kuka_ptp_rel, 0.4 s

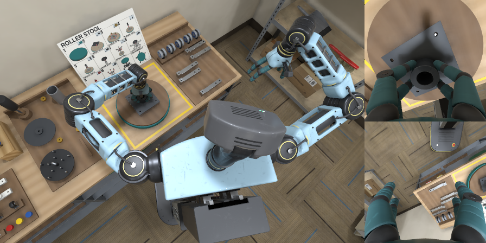R joints 116 71 -82 113 -68 115 138, 377 -303 1192, 0 0 -100, 0 100 0, 112, tips 19 -66 131, 19 66 131, -19 66 131, -19 -66 131. L joints 91 43 -113 92 -90 67 -40, 494 211 869, -1 0 -100, 1 -100 0, 31, tips 19 23 130, 19 -24 131, -19 -23 131, -19 22 131. Torso joints 731. Base. Camera -24 165 1861, 33 -14 -93, -16 -98 9

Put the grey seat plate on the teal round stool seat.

L: PTP_REL {A1 -1.12, A2 -0.55, A3 -0.26, A4 -0.85, A5 -0.57, A6 -1.00, A7 -0.01}
L: GRIP(15.8)
